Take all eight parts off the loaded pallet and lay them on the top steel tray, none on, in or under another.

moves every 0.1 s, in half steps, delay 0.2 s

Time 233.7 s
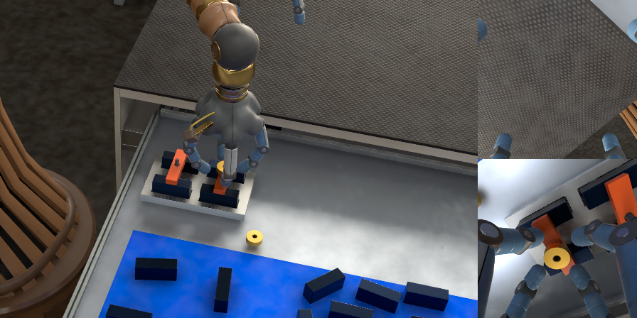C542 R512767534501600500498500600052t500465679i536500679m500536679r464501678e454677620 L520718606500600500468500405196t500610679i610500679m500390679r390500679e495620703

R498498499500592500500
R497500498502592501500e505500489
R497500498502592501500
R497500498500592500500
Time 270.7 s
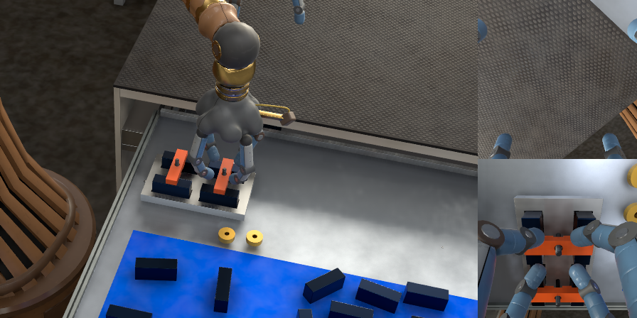C542 R512767535500600500418500443050t500465679i535500679m500535679r465500679e453684620 L520718606500600500468500405196t500610679i610500679m500390679r390500679e495620703

R497508498
R497508498
R497508498
R497506498
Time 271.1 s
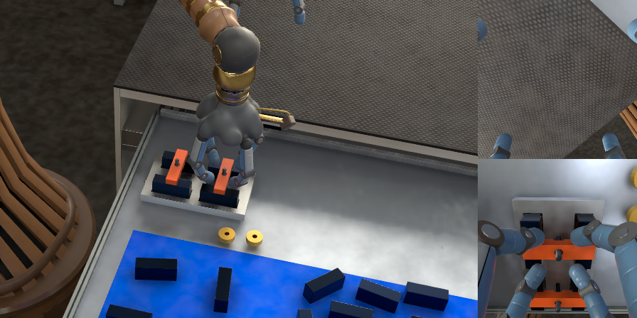C542 R512769535500600500418500443050t500465679i535500679m500535679r465500679e452685620 L520718606500600500468500405196t500610679i610500679m500390679r390500679e495620703

R499504497
R499504497
R498502499
R497498498
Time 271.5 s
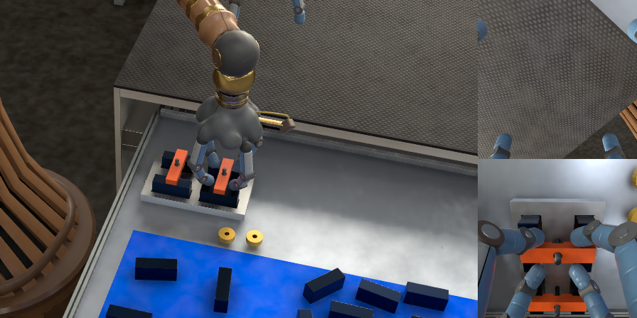C542 R512771534500600500418500443050t500465679i535500679m500535679r465500679e452686620 L520718606500600500468500405196t500610679i610500679m500390679r390500679e495620703

hold
R498498499
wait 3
Rt500502500i498500500m500498500r502500500
Rt500505500i495500500m500495500r505500500
Rt500505500
Rt500505500i495500500m500495500r505500500
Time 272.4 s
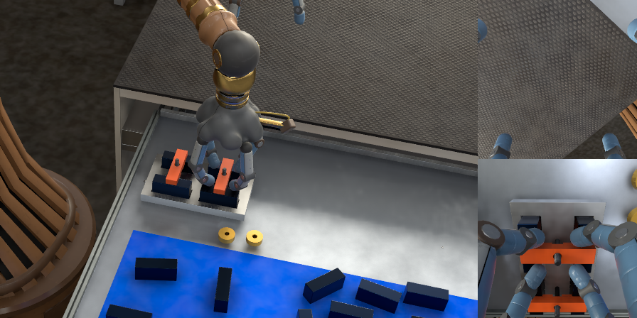C542 R512771534500600500418500443048t500467679i534500679m500534679r466500679e453686619 L520718606500600500468500405196t500610679i610500679m500390679r390500679e495620703

Rt500505500i495500500m500495500r505500500
Rt500505500i495500500m500495500r505500500
Rt500503500i495500500m500499500r501500500
Rt500500499i497500499m500500499
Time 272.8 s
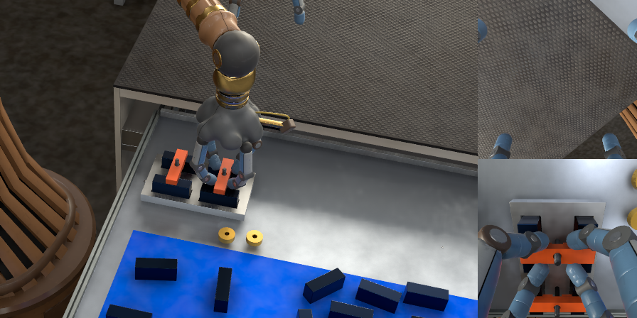C542 R512771534500600500418500443037t500473679i528500679m500529679r472500679e453686619 L520718606500600500468500405196t500610679i610500679m500390679r390500679e495620703

Rt500505498i495500497m500493497r507499497
R496500500t500509496i490501495m500487494r513499494
Rt500512495i486501493m501483492r517499492
Rt500510495
Ri488503494m503488494r514496493
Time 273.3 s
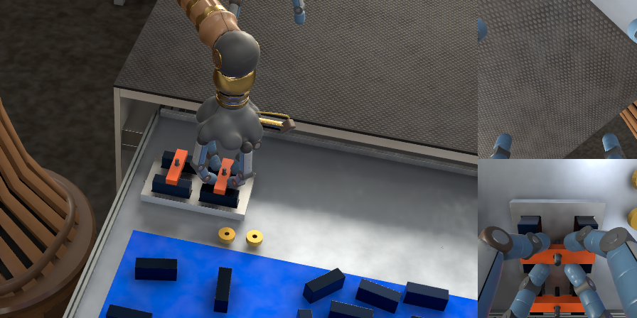C542 R512771534500600500418500443032t500475679i525499678m499526678r473501679e452686619 L520718606500600500468500405196t500610679i610500679m500390679r390500679e495620703

Rm504489495
Ri489505494r513494493
hold
R497496498
R497492498m505489495r513493494
R497488498
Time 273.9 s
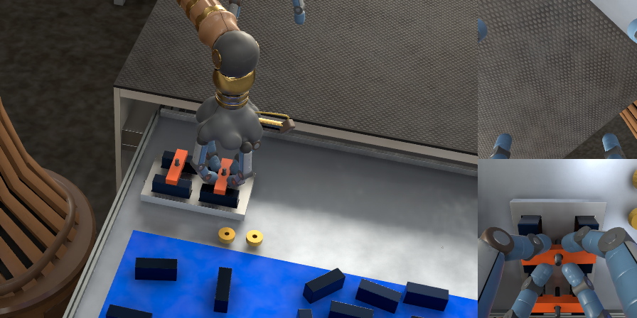C542 R512771534500600500418500443029t500476678i523498677m498524677r476503678e452686620 L520718606500600500468500405196t500610679i610500679m500390679r390500679e495620703

R498486499i489506495r513492494
R497486501
R496486500
R496486500i489507494m506489495r513491493
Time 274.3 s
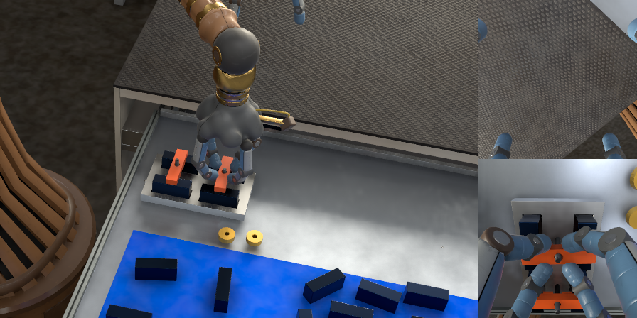C542 R512769534500600500418500443029t500476678i523498678m498524678r475503678e453685620 L520718606500600500468500405196t500610679i610500679m500390679r390500679e495620703

R497486498
R497486498
R497486498m507489495r513490493
R497486498
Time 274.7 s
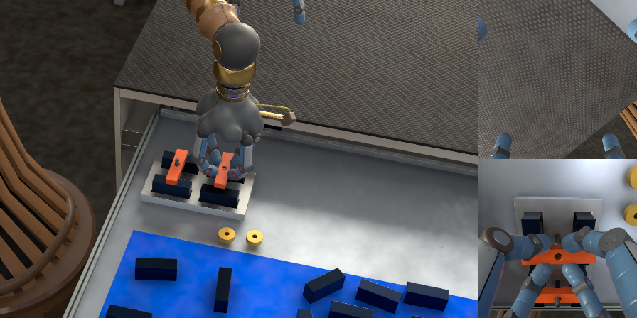C542 R512767534500600500418500443029t500476678i523498678m498524678r475502678e453683620 L520718606500600500468500405196t500610679i610500679m500390679r390500679e495620703

R496486500
R496490500
Rt499510495i489508494m508489495
R498496499
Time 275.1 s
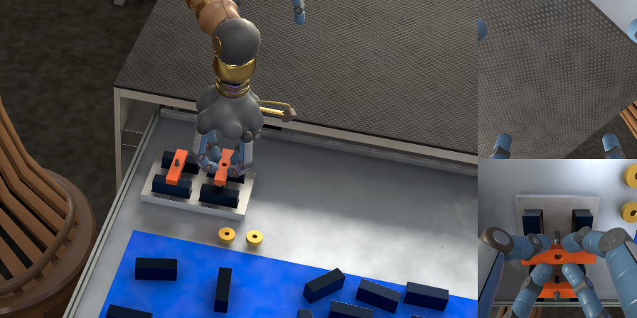C542 R512764534500600500418500443029t500476678i523498678m498524678r475502678e453682620 L520718606500600500468500405196t500610679i610500679m500390679r390500679e495620703

hold
R497496498500502500500
R497494498500504500500
R498490499500508500500t499510495i489509494m509489495
R500484496500514500500
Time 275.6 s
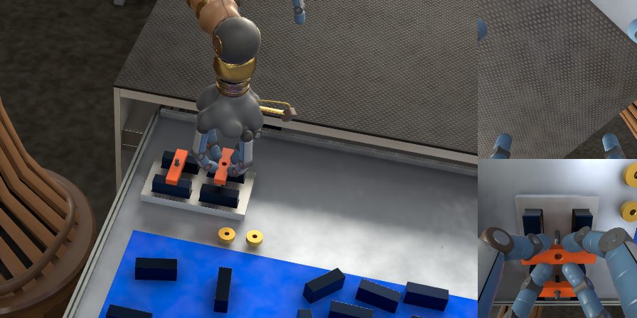C542 R512764534500600500417500444029t500476678i523498678m498524678r475502678e453682620 L520718606500600500468500405196t500610679i610500679m500390679r390500679e495620703

R502480492500520500500
R510488483500528500500
R519498477501532498500
R526502469501534498500
